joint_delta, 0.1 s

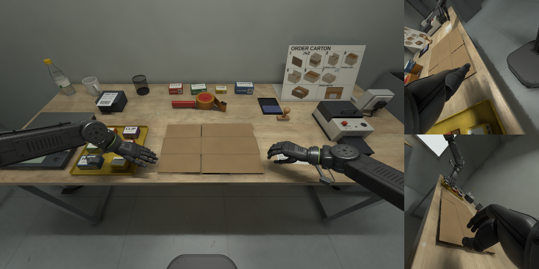R joints 22 72 -45 96 147 -41 -94, 464 -274 955, 22 45 -87, 39 77 50, 19, tips 12 23 104, 18 56 105, 3 55 106, -10 56 102, -23 58 92. L joints 88 64 -114 102 104 -47 -50, 451 269 936, -5 20 -98, -20 96 21, 25, tips 46 -87 62, 23 -121 81, 3 -129 86, -15 -122 82, -33 -101 75. Torso joints 809. Base. Head 0 49. Camera 133 0 1477, 66 0 -75, 0 -100 0

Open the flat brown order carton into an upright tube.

R495503500510502514502500i500500500m500500500r500500500l500500500 L500495502499502501504501t500500500i500500500m500500500r499500500l500500500 B500500500 E500500
